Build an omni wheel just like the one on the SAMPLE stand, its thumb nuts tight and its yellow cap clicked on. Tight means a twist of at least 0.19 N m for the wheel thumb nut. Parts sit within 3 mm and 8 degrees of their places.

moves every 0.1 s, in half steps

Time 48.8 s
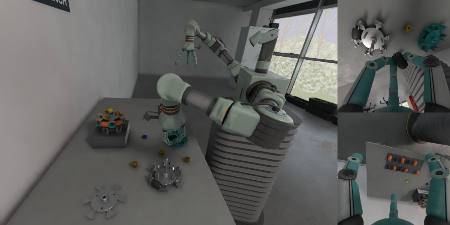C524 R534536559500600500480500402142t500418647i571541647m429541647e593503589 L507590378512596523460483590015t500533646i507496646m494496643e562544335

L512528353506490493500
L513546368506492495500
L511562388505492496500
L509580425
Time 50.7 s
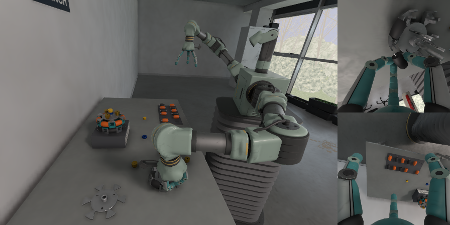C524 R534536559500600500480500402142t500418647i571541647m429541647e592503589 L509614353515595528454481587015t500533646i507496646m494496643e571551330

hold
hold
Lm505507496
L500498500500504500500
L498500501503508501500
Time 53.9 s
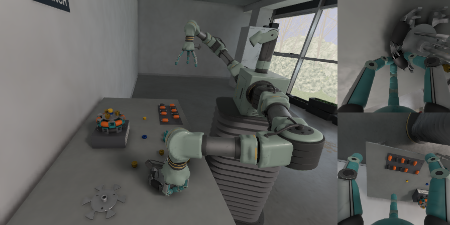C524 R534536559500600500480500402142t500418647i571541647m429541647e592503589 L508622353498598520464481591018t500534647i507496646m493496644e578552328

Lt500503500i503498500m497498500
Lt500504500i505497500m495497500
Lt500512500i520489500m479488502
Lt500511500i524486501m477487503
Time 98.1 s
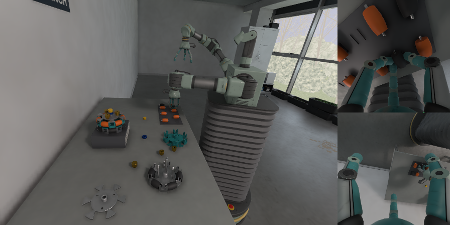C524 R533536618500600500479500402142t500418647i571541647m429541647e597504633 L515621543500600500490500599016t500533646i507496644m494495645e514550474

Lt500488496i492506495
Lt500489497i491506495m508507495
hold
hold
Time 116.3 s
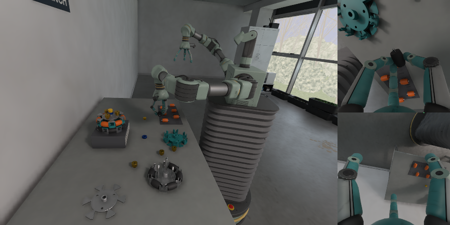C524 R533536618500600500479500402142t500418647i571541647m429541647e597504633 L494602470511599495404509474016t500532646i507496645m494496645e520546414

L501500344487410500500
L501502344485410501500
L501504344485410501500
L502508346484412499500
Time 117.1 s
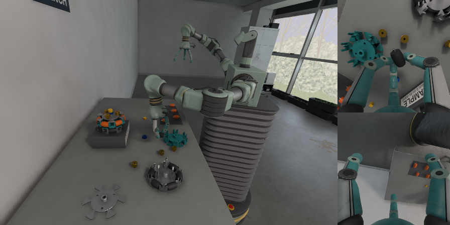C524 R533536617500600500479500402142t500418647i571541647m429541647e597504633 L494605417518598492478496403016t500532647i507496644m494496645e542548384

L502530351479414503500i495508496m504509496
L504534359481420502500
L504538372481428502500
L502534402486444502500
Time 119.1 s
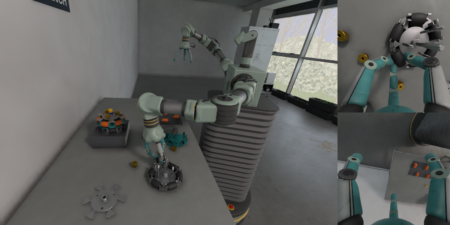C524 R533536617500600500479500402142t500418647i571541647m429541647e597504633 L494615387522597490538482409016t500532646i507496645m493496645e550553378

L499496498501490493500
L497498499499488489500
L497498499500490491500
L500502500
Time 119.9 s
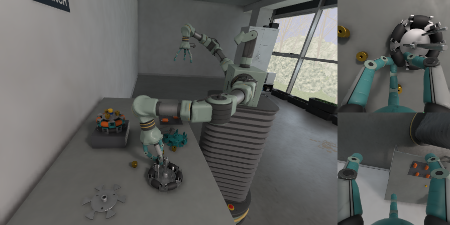C524 R533536617500600500479500402142t500418647i571541647m429541647e597504633 L493617386528596492543480412016t500532646i507496645m493496645e546553381

L504504500491500522500
L504502500489500527500
L507504501489500527500
L506506504492500520500
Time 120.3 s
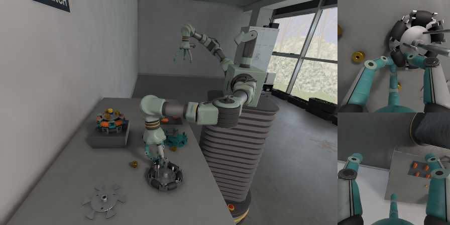C524 R533536617500600500479500402142t500418647i571541647m429541647e597504633 L493618386515598486545481413016t500532646i507496645m494496645e552554376

L506508504497500512500
L504510503
L503510501
L503512501500500500500
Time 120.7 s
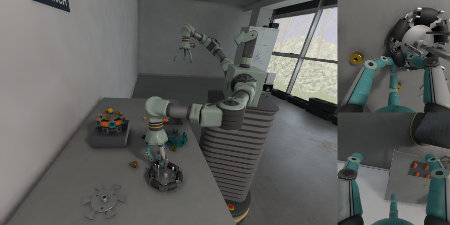C524 R533536617500600500479500402142t500418647i571541647m429541647e597504633 L493620386510598485546482413016t500532646i507496645m493496645e555555375

L503510501
L503508501
hold
hold
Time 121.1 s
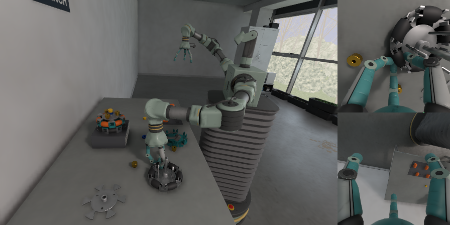C524 R533536617500600500479500402142t500418647i571541647m429541647e597504633 L493622386510598485546482413016t500532646i507496645m494496645e555556375

hold
Lt500491497i498505498m503505498
Lt500498499i500501499m501501499
Lt500501500i501500500m499499500
Lt500502500i502499500m498499500
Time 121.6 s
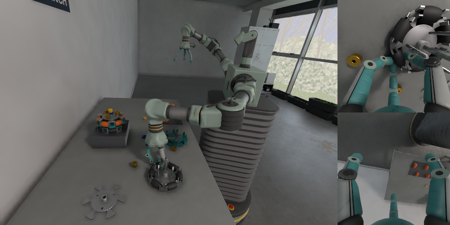C524 R533536617500600500479500402142t500418647i571541647m429541647e597504633 L493622386510598485546482413019t500534647i508495645m493495645e555556375

Lt500503500i503499500m496499500
Lt500505500i507496500m493497500
Lt500513500i522488501m478488501
L503498501i523487502m477487501
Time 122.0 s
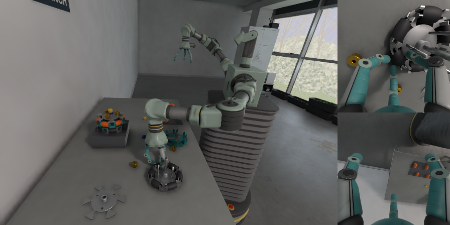C524 R533536617500600500479500402142t500418647i571541647m429541647e597504633 L493622386510598485546482413043t500543647i520488646m481489646e555556375

Lt500506500m481489501
Lt500499500
Lt500495500
Lt500493500i502499500
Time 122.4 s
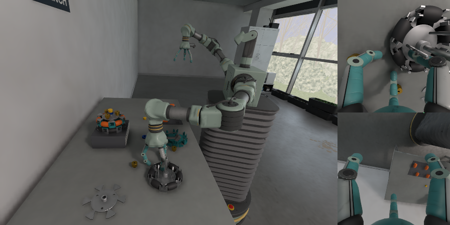C524 R533536617500600500479500402142t500418647i571541647m429541647e597504633 L493622386510598485546482413064t500544647i533481647m467481647e555556375

hold
hold
hold
L503466501
L503436501
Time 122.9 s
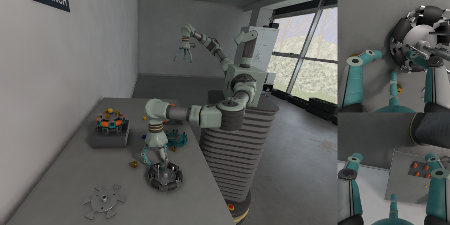C524 R533536617500600500479500402142t500418647i571541647m429541647e597504633 L493621386510598485546482413062t500539647i534481647m467481647e555556375

L504412503
L506412508500504500500
L513424527502514499500
L520440548505526497500
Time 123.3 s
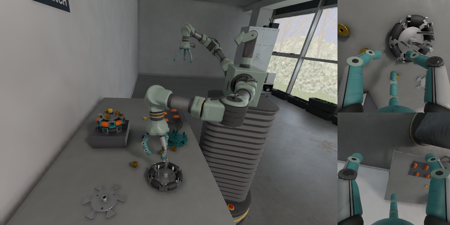C524 R533536617500600500479500402142t500418647i571541647m429541647e597504633 L494607388509598485544482412062t500539647i534481647m467481647e555551374

L533462579510544498500
L545480605514560498500
L555496625515572499500
L557510630515576499500
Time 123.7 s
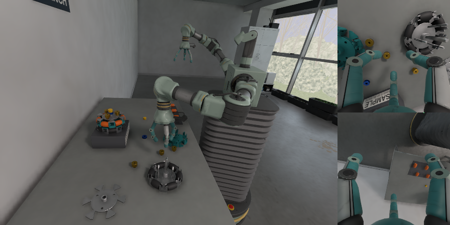C524 R533536617500600500479500402142t500418647i571541647m429541647e597504633 L500603404506599489514488402062t500539647i534481647m467481647e557550373

L558520632515576499500
L555528631515574499500
L552534624514570502500
L549536612512564503500
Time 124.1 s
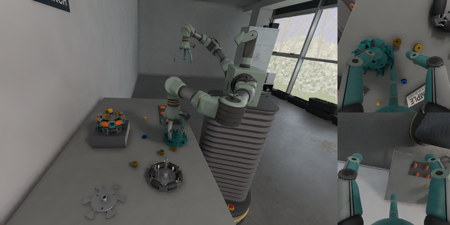C524 R533536617500600500479500402142t500418647i571541647m429541647e597504633 L509607426502600495470496405062t500539647i534481647m467481647e554552375

L540530589510552502500e468510522
L531522565507538501500e474510519
L517512536505522502500e483504515
hold
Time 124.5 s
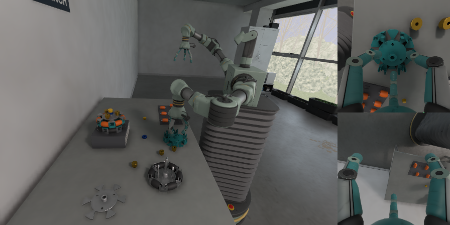C524 R533536618500600500479500402142t500418647i571541647m429541647e597504633 L515612439500600499447499415062t500539647i534481647m467481647e549554378

hold
hold
L502498499
L502500499t500495500i496502500m504502500
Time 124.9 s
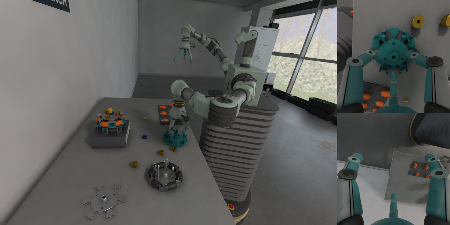C524 R533536617500600500479500402142t500418647i571541647m429541647e597504633 L515613440500600500446500416062t500539647i534481647m467481647e549554378

L502512499t500488500i490506500m510506500
L504528498t500493500i495503500m505503500
L504538498t500496499i494503499m506504499
L503538501t500497500i497501500m503502500
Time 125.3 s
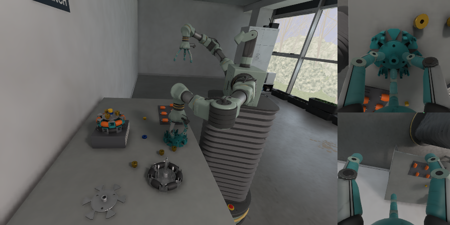C524 R533536617500600500479500402142t500418647i571541647m429541647e597504633 L515617439500600500446500416045t500531646i526485646m474485646e550556378

L503524501t500496499i496502499m504502499
Lt500493498i492505497m508504497
Lt500499500i499501500m501501500
Lt500497499i495503499m505503499
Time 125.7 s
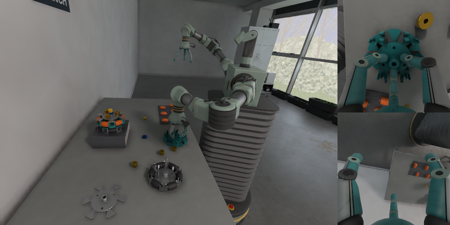C524 R533536617500600500479500402142t500418647i571541647m429541647e597504633 L515620440500600500446500416032t500525645i521488645m480488645e550557378

Lt500501501i502499502m497499502
Lt500498500i497502500m503502500
Lt500502501i503499501m497498501
L502498499t500501501
L501498497
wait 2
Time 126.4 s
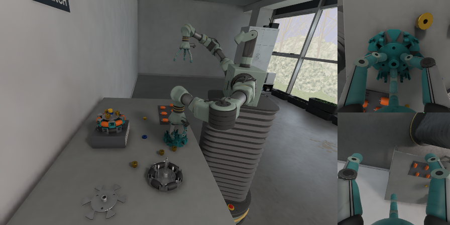C524 R533536617500600500479500402142t500418647i571541647m429541647e597504633 L515620439500600500446500416037t500526647i523487646m477487646e550557378

hold
Lt500496500i497501500m503502500
Lt500495500i496502500
Lt500497500m504502500
Lt500502500i496502500m504502500
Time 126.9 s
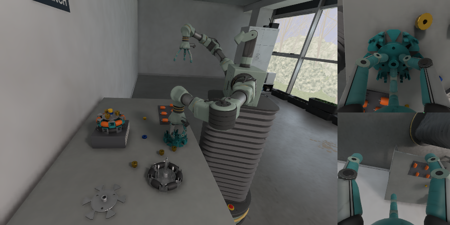C524 R533536617500600500479500402142t500418647i571541647m429541647e597504633 L515620439500600500446500416029t500522647i520489646m480488646e550557378

Li496502500m504502500
Lm504502500
Li496502500m504502500
Li496502500m504503500
Li496502500m499500500
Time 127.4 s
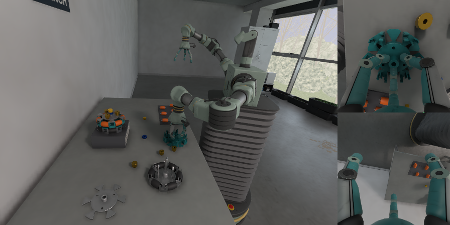C524 R533536618500600500479500402142t500418647i571541647m429541647e597504633 L515620439500600500446500416025t500525647i516491647m484491647e550557378

Lt500494498i494504497m507504497
Lt500488495i486508492m514508492
Lt500484493i481511488m520512488
Li483509489m518510489
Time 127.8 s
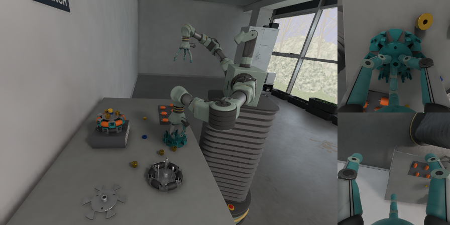C524 R533536617500600500479500402142t500418647i571541647m429541647e597504633 L515620439500600500446500416017t500520645i512494645m487492645e550557378

hold
Li484508490
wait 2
L497476475502496499500
L492454446500490500500
L484430410500482500500
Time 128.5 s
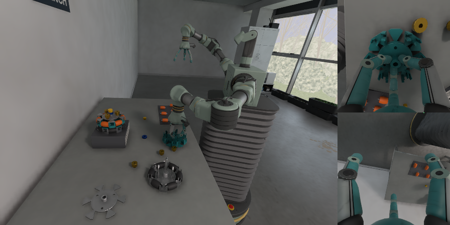C524 R533536618500600500479500402142t500418647i571541647m429541647e597504633 L514617436500600500448500415017t500520645i512494645m487492645e553556376

L481418390500478500500
L479414377500474500500
L477416372500474500500
L478422369500474500500
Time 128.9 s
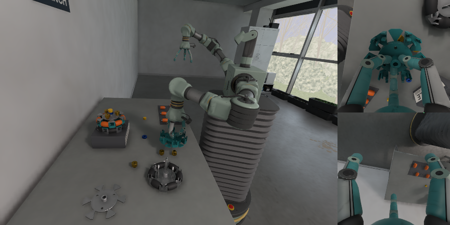C524 R533536617500600500479500402142t500418647i571541647m429541647e597504633 L511604416500600500460500408017t500520645i512494645m487492645e564550370

L477428367500474500500
L477436363498472501500
L475448359497472499500
L476466361497472499500
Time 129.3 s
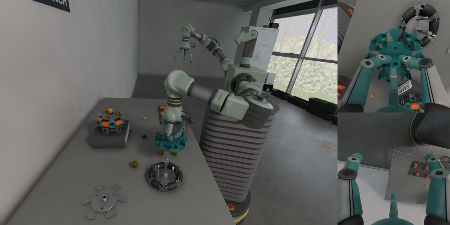C524 R533536617500600500479500402142t500418647i571541647m429541647e597504633 L506593392500600501475501403017t500520645i512494645m487492645e570548367

L477486367497474499500
L483504393498478501500
L487512422498484501500
L494512459498490501500
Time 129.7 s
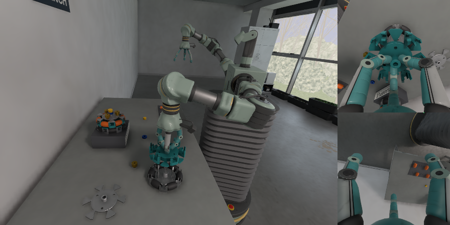C524 R533536617500600500479500402142t500418647i571541647m429541647e597504633 L502592372501600501489501401017t500520645i512494645m487492645e571548367

L499504483i484507490m517511489
hold
hold
L503496501498500501500
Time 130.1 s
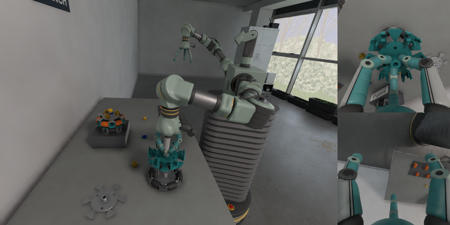C524 R533536617500600500479500402142t500418647i571541647m429541647e597504633 L502593370500600500491500400017t500520645i512494645m486493645e571548367

hold
L504496503498500501500
L506496508495502504500
L508496512494502507500i485507491
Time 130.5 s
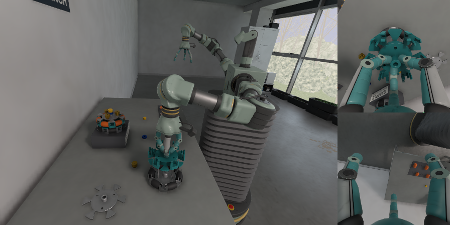C524 R533536617500600500479500402142t500418647i571541647m429541647e597504633 L502594370499600499491499400017t500520645i512494645m486493645e571548367

L508498512
L506500508
L504504503
L503506501
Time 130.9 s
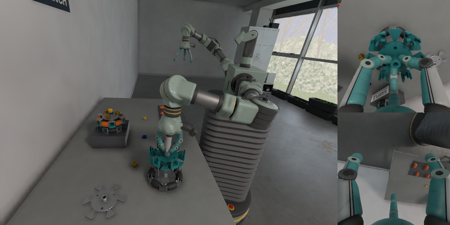C524 R533536617500600500479500402142t500418647i571541647m429541647e597504633 L502594371497600497490497401017t500520645i512494645m486493645e573548366

L503508501
L503508501
L503510501
L504510503
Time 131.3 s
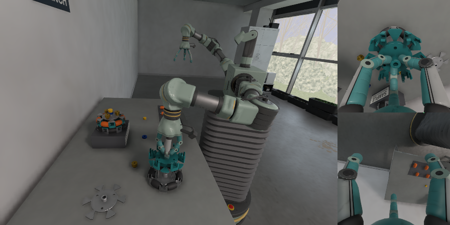C524 R533536617500600500479500402142t500418647i571541647m429541647e597504633 L502597371497600498490497400017t500520645i512494645m486493645e574548366

L503510501
L501508502
L501508502
L502510504
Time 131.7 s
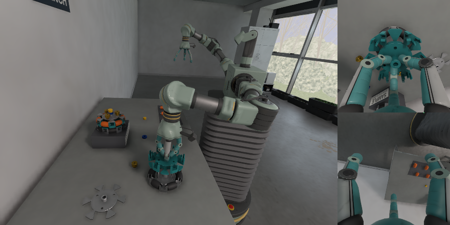C524 R533536617500600500479500402142t500418647i571541647m429541647e597504633 L502599371497600497490497400017t500520645i512494645m486493645e574548366

L504510503
L503510501
L503508501
L503510501
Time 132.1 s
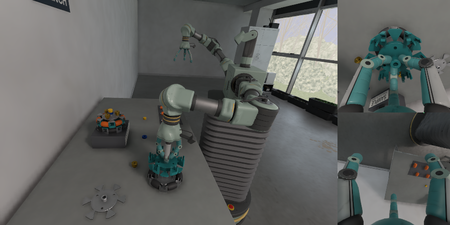C524 R533536617500600500479500402142t500418647i571541647m429541647e597504633 L502602371497600498490497400017t500520645i512494645m486493645e574549366

L503510501
L503510501t500487494i486507492
L503508501
L504508503
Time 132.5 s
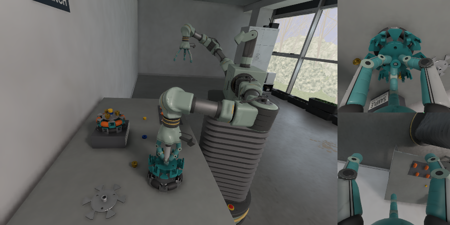C524 R533536617500600500479500402142t500418647i571541647m429541647e597504633 L502604371497600497490497401017t500520645i512494645m486493645e574549366

L504508503
L504510503
L503510501
L503510501
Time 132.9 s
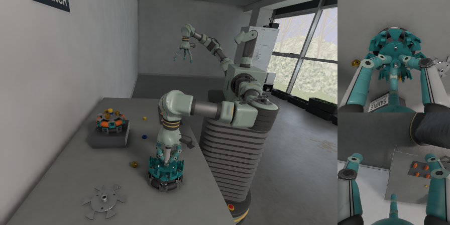C524 R533536617500600500479500402142t500418647i571541647m429541647e597504633 L502606371497600497490497401017t500520645i512494645m486493645e574549365

L503508501
L501508502
L503508501
L503510501
